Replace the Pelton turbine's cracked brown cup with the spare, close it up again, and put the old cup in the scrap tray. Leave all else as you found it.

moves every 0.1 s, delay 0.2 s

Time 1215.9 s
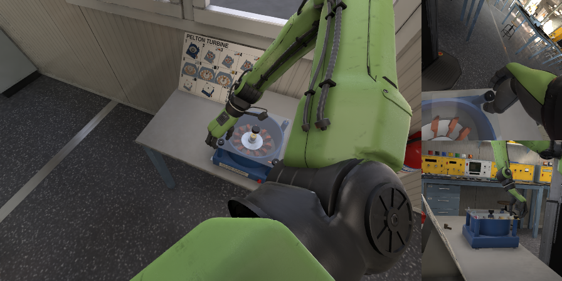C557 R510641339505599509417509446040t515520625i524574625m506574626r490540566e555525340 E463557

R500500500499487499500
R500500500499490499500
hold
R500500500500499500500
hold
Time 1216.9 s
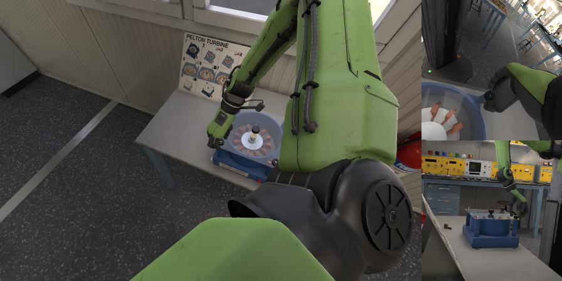C557 R511641339505599509431510428031t515525625i524570625m506570626r490540566e547524341 E463557

Rt500505500i500495500m500494500
Rt500500499i500495500m500494500
Ri500495500m500499499
R500500500500503500500i500495500
R500500500501508500500t501508498i500498499m500495498
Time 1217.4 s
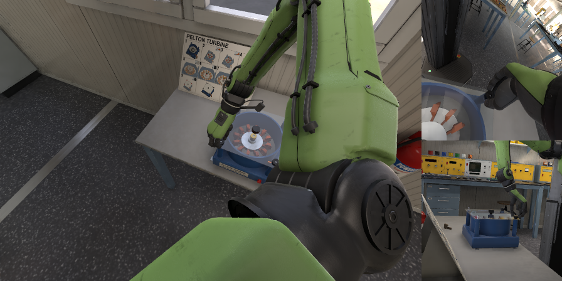C557 R511641339505599509431510428021t515528625i524563626m506564626r490540566e547524341 E463557

R501500500501512501500t502518496i499494498m499490497r500500497
R501500500501513501500t502522494i498492497m499488496
R500500500500514501500i498491497r500500497
R500500500500516502500t504521493m500487495r500500497
R500500501500516502500t506524492i498489496m500486494
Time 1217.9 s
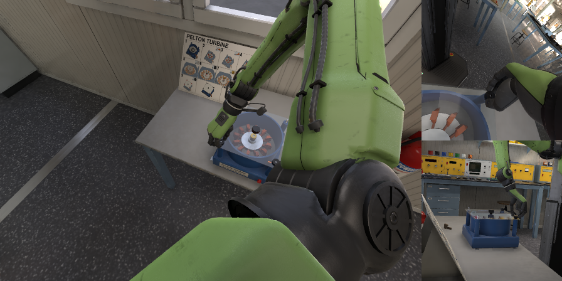C557 R510641339506599509420510441017t513530624i524561625m506563626r490540563e554525340 E463557

R500500501499516502500t507527490i498488495m499485493r500500497
R500500501499513502500t508527490m499484493r500500497
hold
R500500501500502500500r500501498
R499500501500501500500
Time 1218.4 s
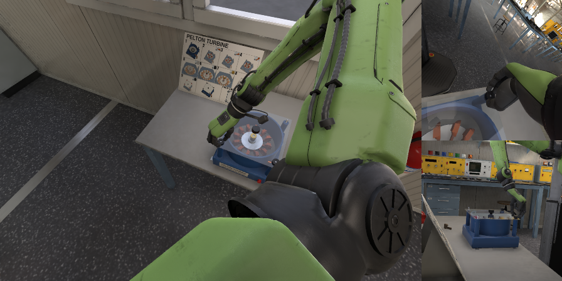C557 R510641339505600507407507463017t512531624i524560625m506563626r490540559e563528338 E463557

Rt509527490m498483493r500501498
hold
R500500501500504501500
R500500501499511502500t510527489r500502499
R500500501498516502500
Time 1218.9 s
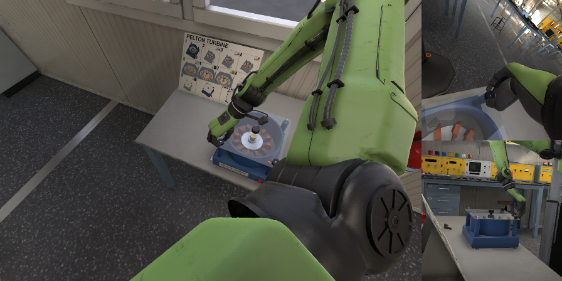C557 R510641339505600507407507465016t512531624i525561625m506563626r490541557e563528338 E463557

R500500501497518502500
R500501501497519503500
R500501501497519503500i497487495
R500501501497519502500
R500502501498519501500
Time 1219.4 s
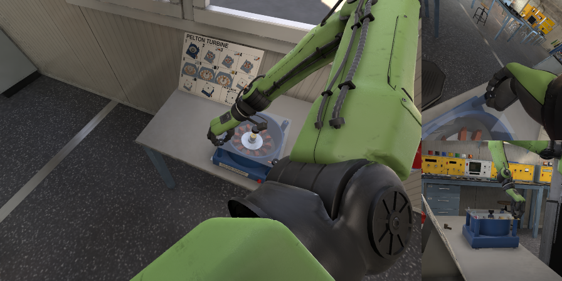C557 R510642339501600501400502493016t512531624i525561625m505563626r490543555e574533333 E463557

R500502501499516501500t512528489
hold
hold
R501502503500501500500
Rt506527489i497491496m500483492
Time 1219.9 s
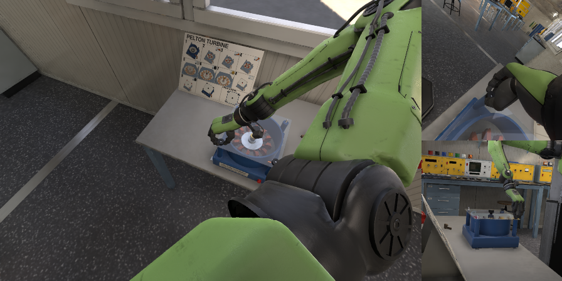C557 R509642339499600499401500516015t517531624i524558624m505563626r490543555e578536331 E463557

R500502503501505499500
R501502503502512499500
R501501503502518499500t505527490i498491497m500484493
R502500503501519499500
R502500504499520500500
